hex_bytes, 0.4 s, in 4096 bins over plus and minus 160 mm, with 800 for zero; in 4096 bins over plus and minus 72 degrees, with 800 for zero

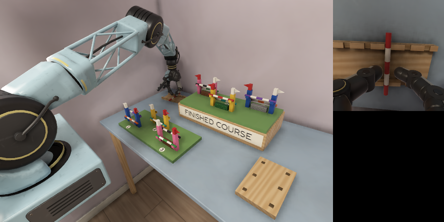R -4 494 1111, -3 100 2, -77 -3 64, 18, tips 0 -22 176, 30 124 157, 0 19 178, -30 121 160. Base. Camera 544, -6 50 87, 99 12 0

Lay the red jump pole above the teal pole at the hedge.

8037FB8CF800800800E5680083F8018008008008007CE800800800800800800800
